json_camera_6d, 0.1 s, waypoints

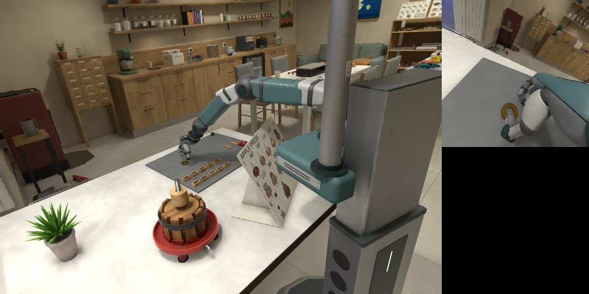R -197 61 1388, -14 95 29, -50 -32 81, 31, tips 15 15 107, 16 79 108, 6 44 74. Base. Camera 656, -9 -90 -42
{"arm": {"position": [-0.197, 0.061, 1.388], "rotation": [-0.856, 0.028, -0.516, -0.497, -0.319, 0.807], "gripper": 0.031, "thumb": [0.015, 0.015, 0.107], "index": [0.016, 0.079, 0.108], "middle": [0.006, 0.044, 0.074]}, "base": [0.000, 0.000, 0.000]}

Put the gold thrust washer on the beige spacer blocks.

{"arm": {"position": [-0.196, 0.072, 1.393], "rotation": [-0.856, 0.028, -0.517, -0.497, -0.320, 0.806], "gripper": 0.031, "thumb": [0.015, 0.015, 0.107], "index": [0.016, 0.079, 0.108], "middle": [0.006, 0.044, 0.074]}, "base": [0.000, 0.000, 0.001]}
